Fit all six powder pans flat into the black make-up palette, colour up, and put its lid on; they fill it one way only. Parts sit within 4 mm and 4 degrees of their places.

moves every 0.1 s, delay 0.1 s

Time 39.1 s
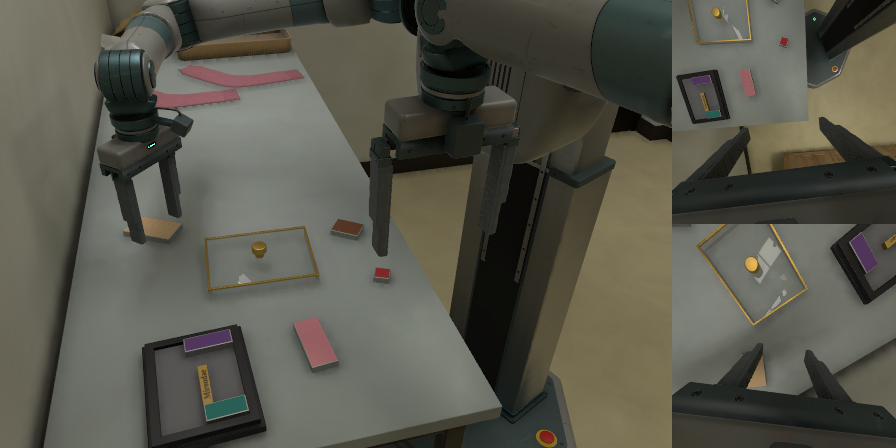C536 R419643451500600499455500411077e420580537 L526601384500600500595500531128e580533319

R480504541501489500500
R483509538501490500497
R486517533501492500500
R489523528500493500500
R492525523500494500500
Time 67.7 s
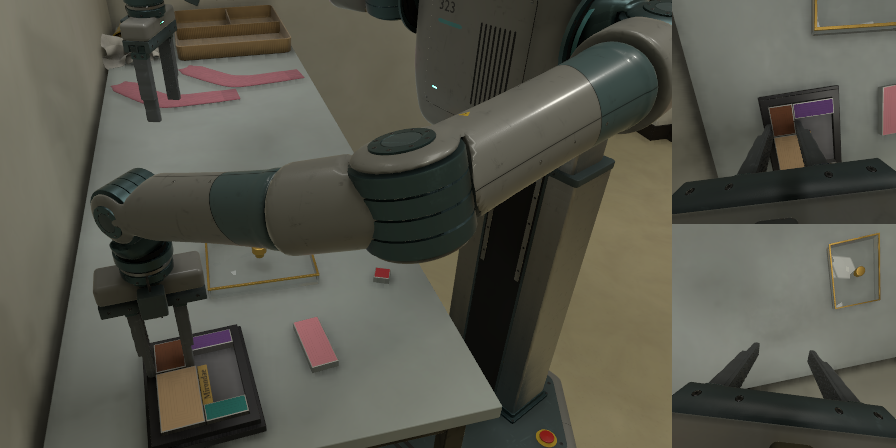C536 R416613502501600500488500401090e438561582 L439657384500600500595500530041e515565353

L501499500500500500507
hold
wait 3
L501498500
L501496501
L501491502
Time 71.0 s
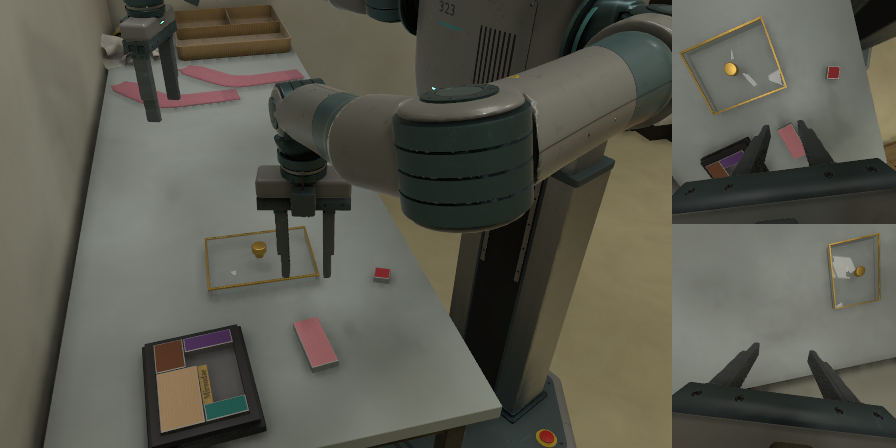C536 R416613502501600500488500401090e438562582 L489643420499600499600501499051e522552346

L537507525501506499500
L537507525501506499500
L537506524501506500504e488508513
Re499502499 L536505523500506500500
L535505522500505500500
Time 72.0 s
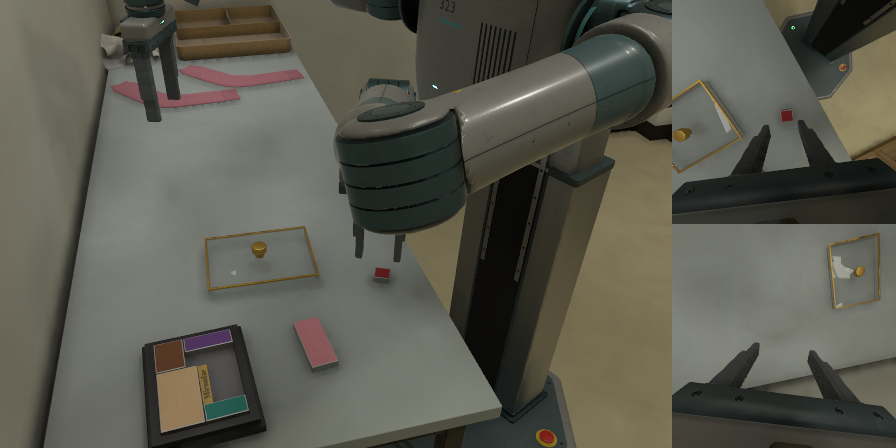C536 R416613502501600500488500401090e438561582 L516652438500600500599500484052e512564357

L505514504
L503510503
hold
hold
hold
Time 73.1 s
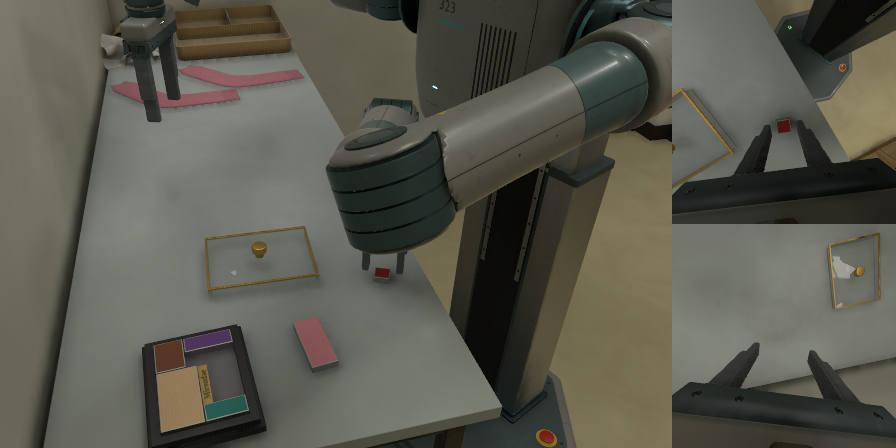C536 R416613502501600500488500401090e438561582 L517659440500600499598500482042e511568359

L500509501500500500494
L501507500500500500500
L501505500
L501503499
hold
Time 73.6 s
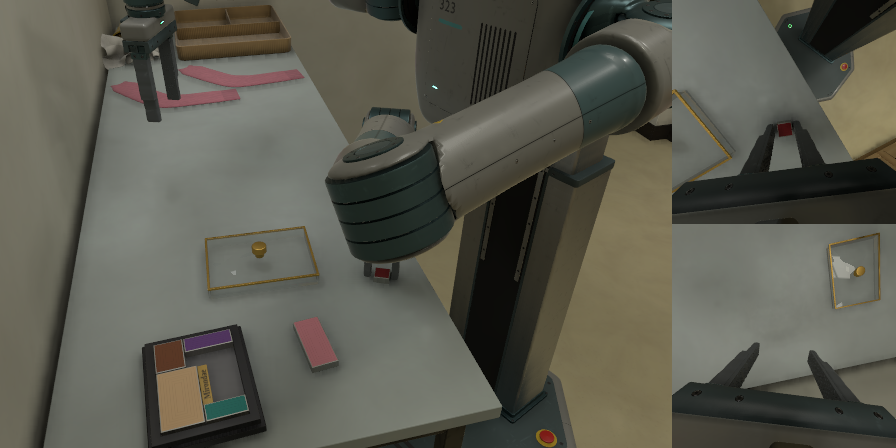C536 R416613502501600500488500401090e438561582 L517662440500600499598500481036e511571359

hold
hold
L501499500500500500495
hold
L501499500500500500495
hold
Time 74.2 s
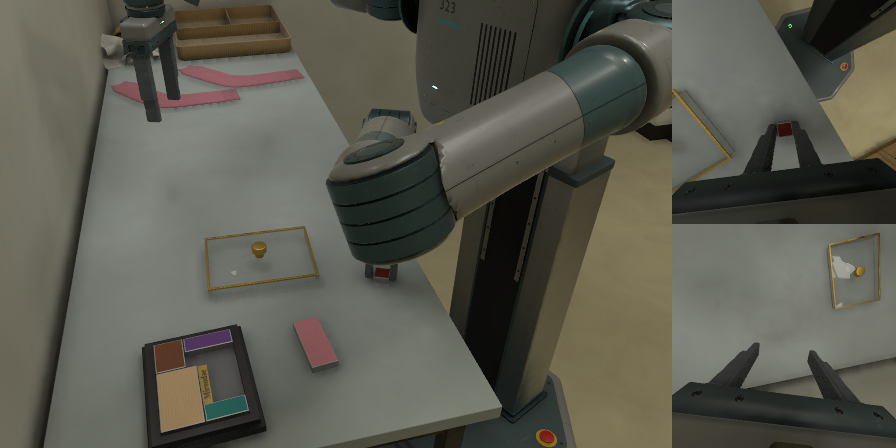C536 R416613502501600500488500401090e438561582 L517662440500600499598500481027e511571359

L501499500500500500495
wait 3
L501498500
L501495499
L501490499
L500486498500499501500
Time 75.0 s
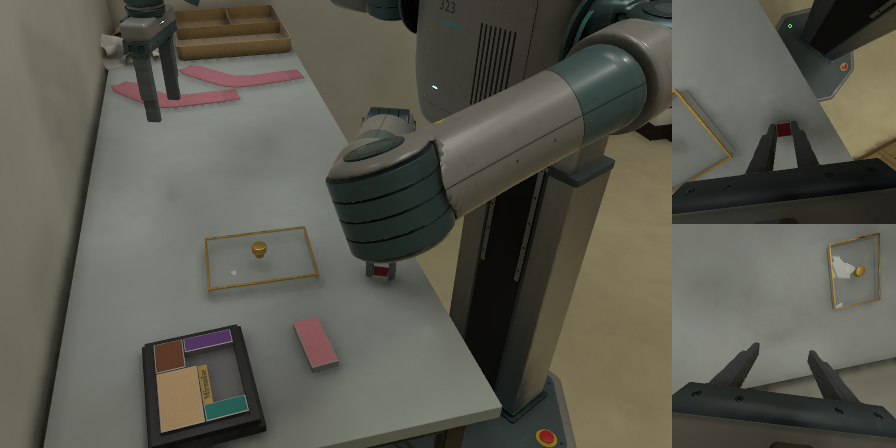C536 R416613502501600500488500401090e438561582 L517661439500600500598500481027e511570359

L499480497
L497475496500498500500
L493476493500497500500
L487479491500497500500
L482485486500496500500e510480485
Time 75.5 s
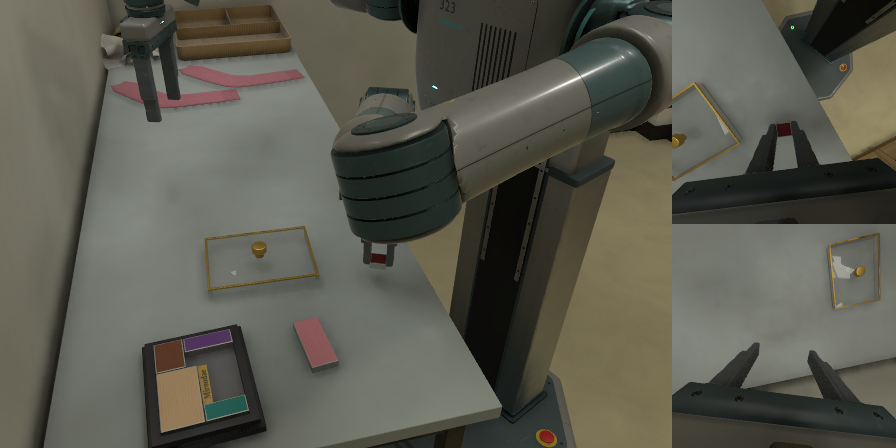C536 R416613502501600500488500401090e438561582 L514652437500600500599500485027e512562356

L477489483500495500500
L475492479500494500500
L474493478500494500500
L473493477500494501500
L473495478500495501500
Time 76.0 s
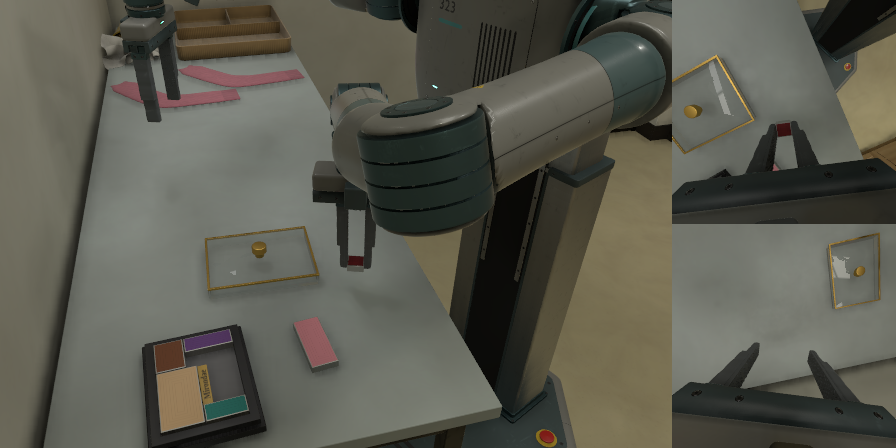C536 R416613502501600500488500401090e438561582 L503648429500600500600499493027e518556349

L473495477500495501500
L473495477500495501500e511492489
L474494476500494501500
L475494476500494501500
L474494476500494500500
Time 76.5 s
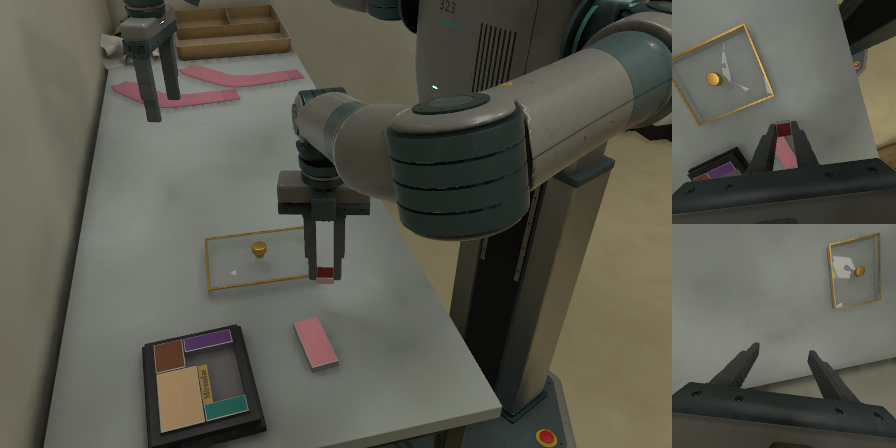C536 R416613502501600500488500401090e438561582 L491646419500600500600500501027e523553344

L472495477500494500500
L472497477499494500500
L472499477499494501500
L473500478500494501500
L473499478500493501500e501500499
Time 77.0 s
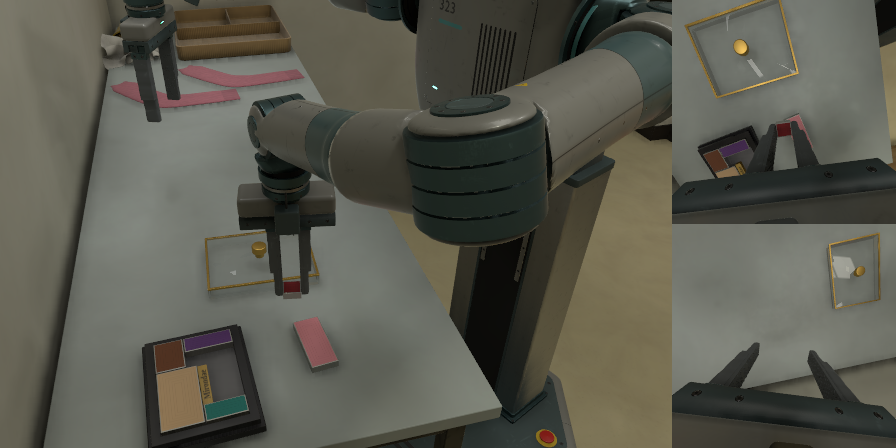C536 R416613502501600500488500401090e438561582 L478645409500600500599500510027e525553342

L473499478500493501500
L472500478499494501500
L472501478500494500500
L473500478500494500500
L474501477500493501500
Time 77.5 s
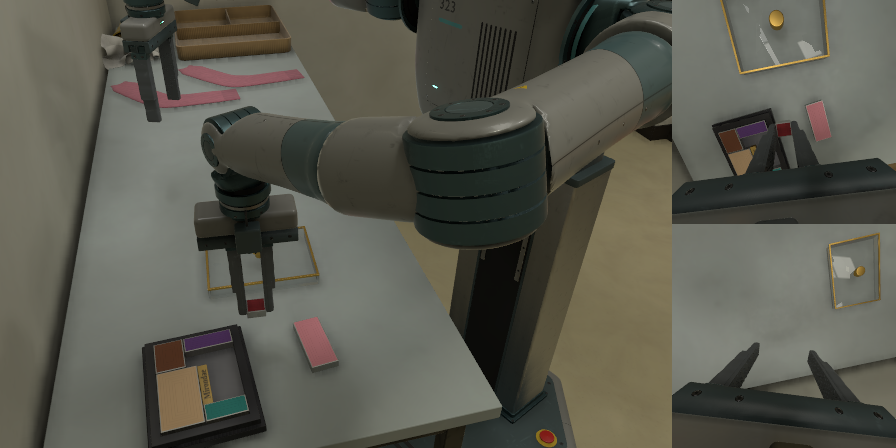C536 R416613502501600500488500401090e438561582 L466645399501600500598499520027e525554343

L475502477499493501500
L475503477499494501500
L476504479500494501500
L480508483500495501500
L485513488
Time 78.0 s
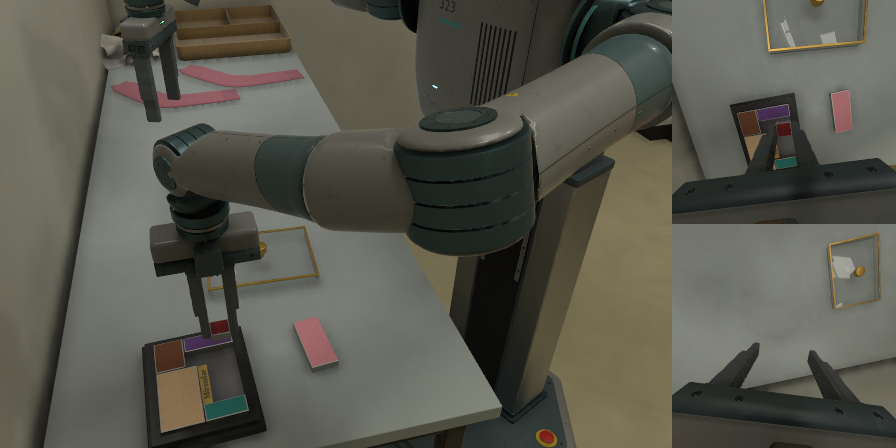C536 R416613502501600500488500401090e438561582 L455647390500600500596500529027e523557344

L490516492
L494516495
L498512497
L500508499
hold
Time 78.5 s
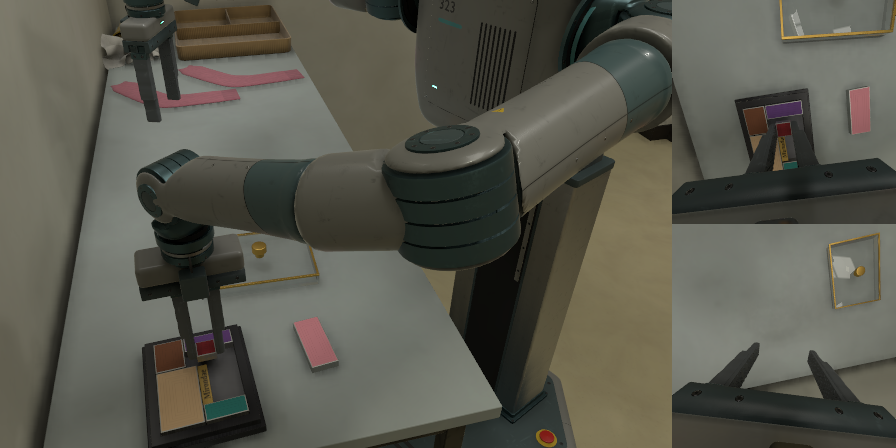C536 R416613502501600500488500401090e438561582 L452654387500600500595500530027e522561346

hold
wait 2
L501500501500499500500
L500501501
L500502502
L500502502
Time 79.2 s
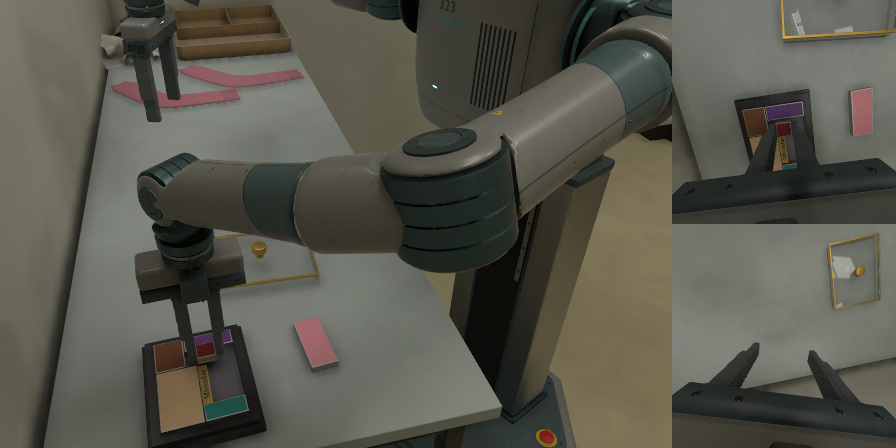C536 R416613502501600500488500401090e438561582 L451655388500600500595500531027e521562346

L500501503
hold
L500499502
hold
hold
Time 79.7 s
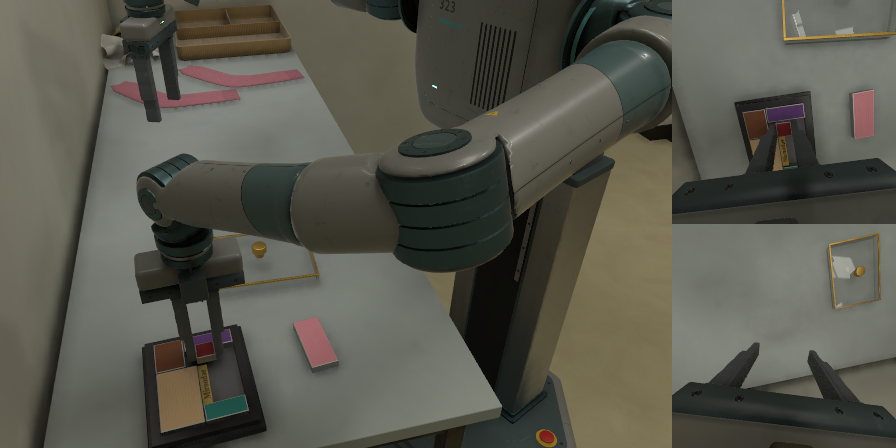C536 R416613501501600500488500401090e438561582 L451655389500600499595500531027e521562347

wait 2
L501500500
L500500499
L498500499
L496500498
L495500498
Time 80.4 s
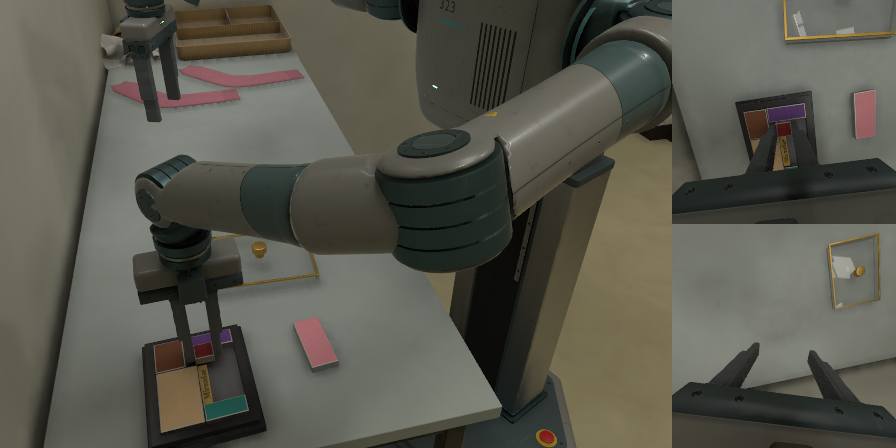C536 R416613502501600500488500401090e438561582 L450655388500600500595500531027e520563347

L495500498
L496500498
L496500498
hold
hold
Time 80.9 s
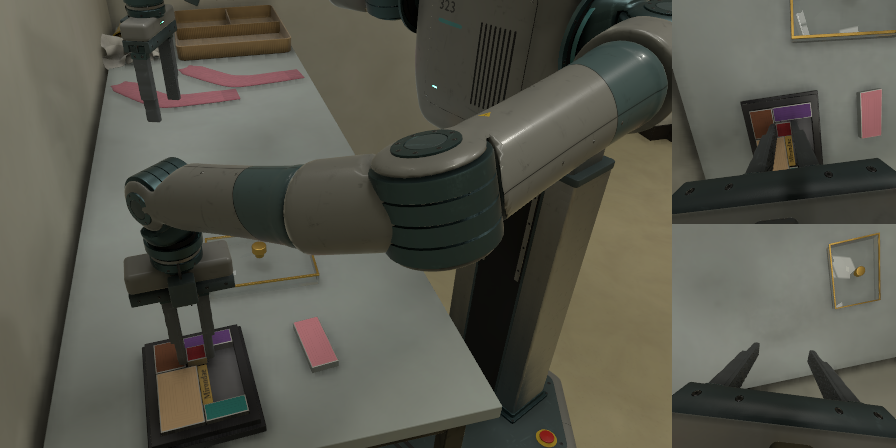C536 R416613502501600500488500401090e438561582 L448656387500600500595500531027e519563348

hold
hold
hold
L501499499
hold
hold
hold
L501499499500500500515
L501499500500500500506
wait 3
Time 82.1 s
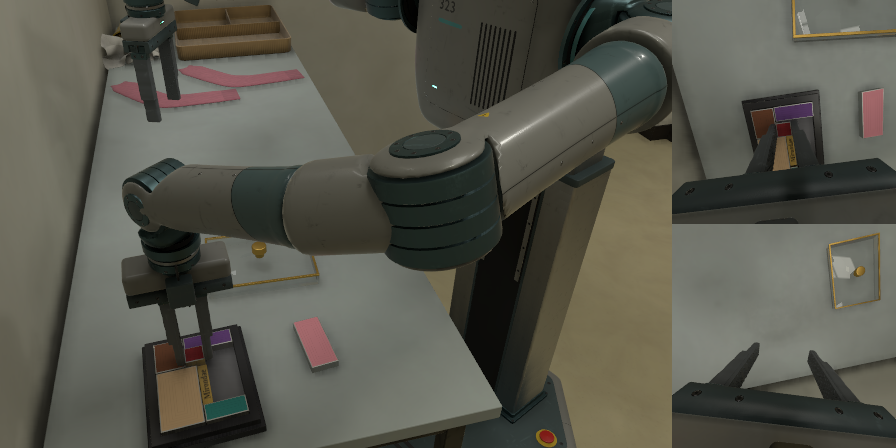C536 R416613502501600500488500401090e438561582 L447656387500600500595500531027e519563348

hold
hold
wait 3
L501497499500500500504
L501495499e498496502
L501491500
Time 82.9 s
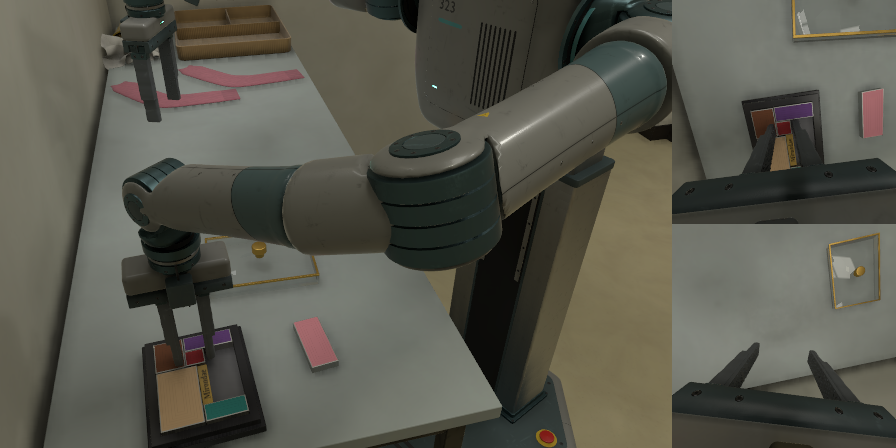C536 R416613502501600500488500401090e438561582 L447655387500600500595500531037e519563348

L503488501500500500505
L506485502
L510483503500500500504
L518485505
L525488507500499500503
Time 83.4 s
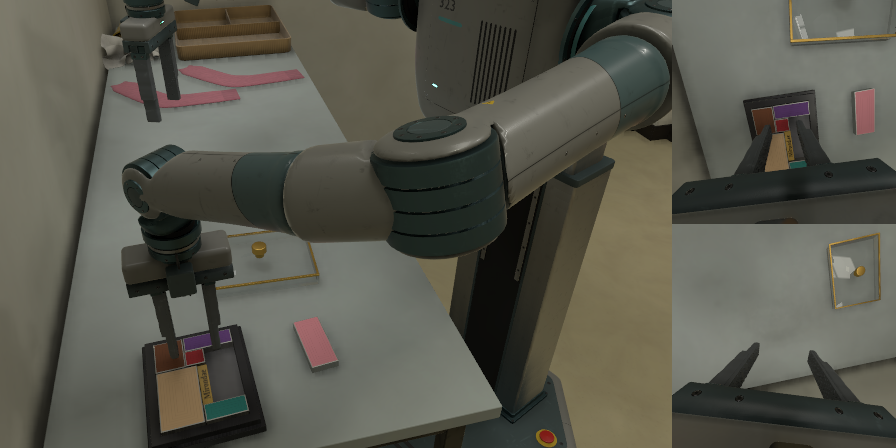C536 R416613502501600500488500401090e438560582 L449650388500600500595500531046e521558347

L531491507
L533492507500499500504
L534493507
L534494508501499500504
L534495508
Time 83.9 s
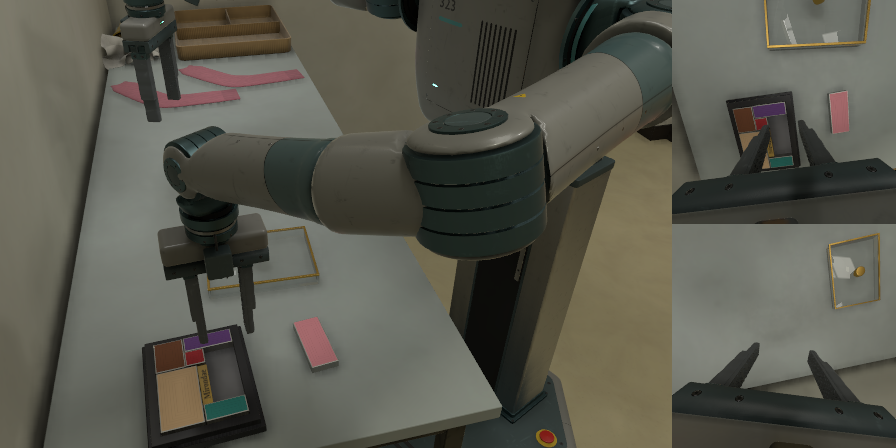C536 R416613502501600500488500401090e438560582 L462647391499600499595501532057e527555341

L533496508500499499503e511494491
L533499509500499499500
L533503509500499499503
L533506509
L532506508
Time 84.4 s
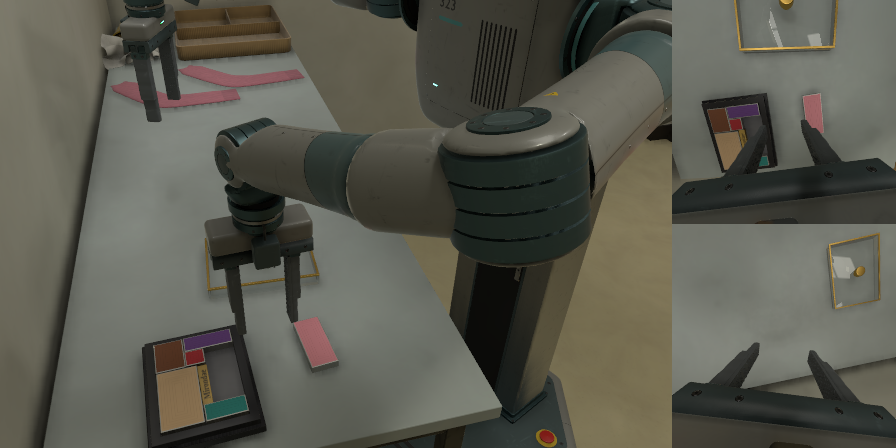C536 R416613502501600500488500401090e438560582 L476646395500600499594500533063e533554336

L530507508
L527508508500499500503
L523511507
L518514505e503508497
L512516503
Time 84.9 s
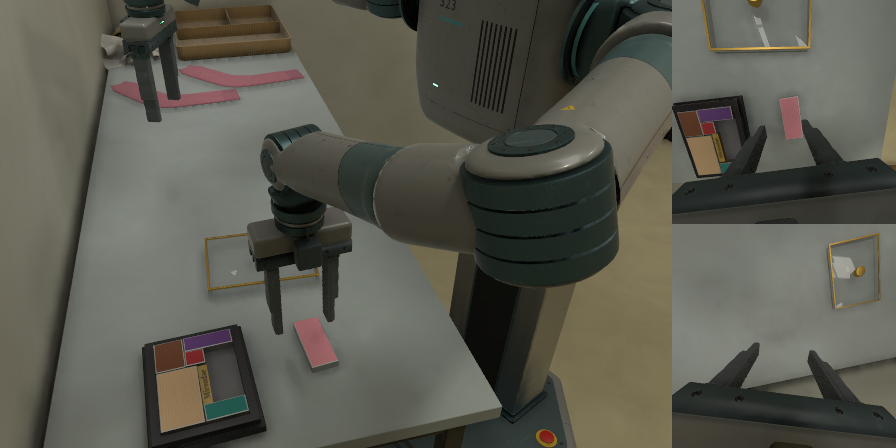C536 R416613502501600500488500401090e438560582 L487650398500600499594501534066e536557334

L508516502
L505512502
L504508502
L503504501
hold
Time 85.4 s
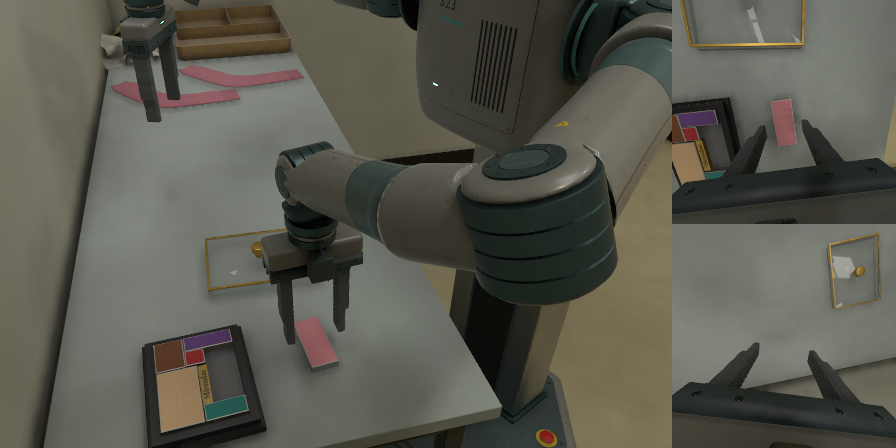C536 R416613502501600500488500401090e438560582 L490656399500600499594500534066e535560334

hold
hold
L501501500500500500503
L501503501500500500494
L501507502500500500494
L501510501500500500494
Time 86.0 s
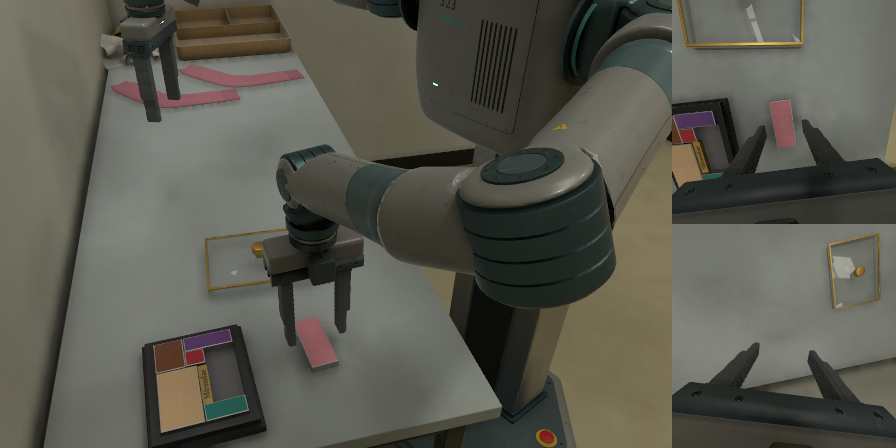C536 R416613502501600500488500401090e438560582 L490657400500600499594500534061e535561335

L501512501500500500494
L501511500500500500497
L501509500
L501505501
L501502501
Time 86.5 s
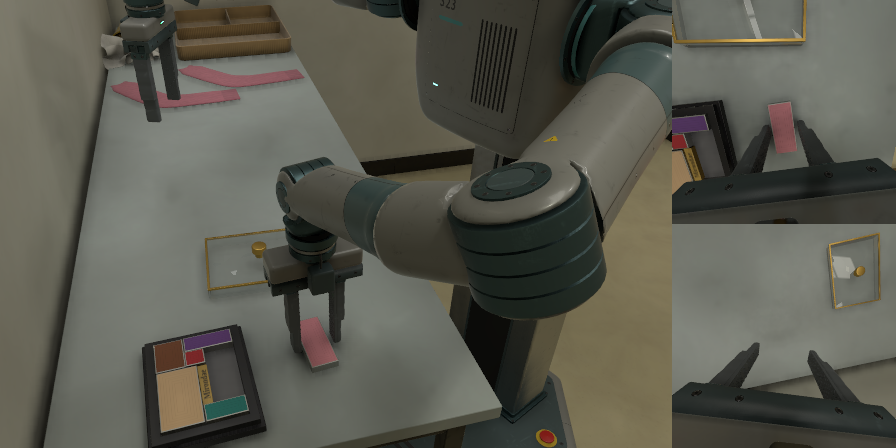C536 R416613502501600500488500401090e438560582 L490662400501600499594500534050e535564335

hold
hold
L501499500500500501494
hold
L501499499500500500494
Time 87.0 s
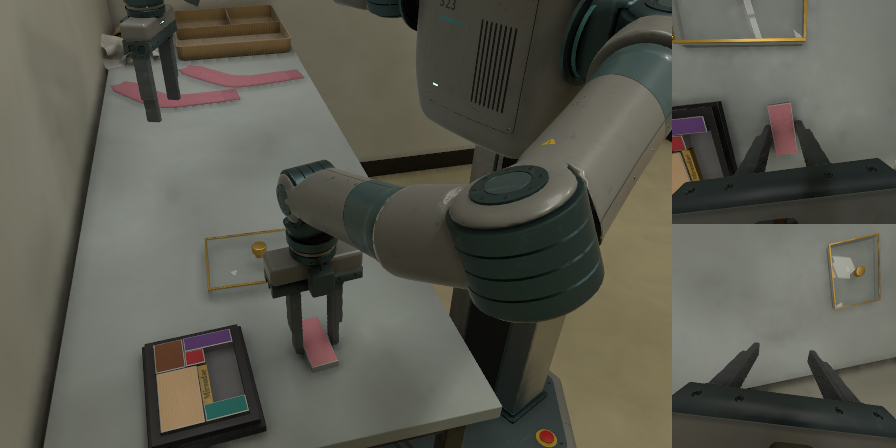C536 R416613502501600500488500401090e438560582 L490663400500600499594500534044e535565335

hold
L501499500500500500494
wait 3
L501497499
L501495499
L501490499
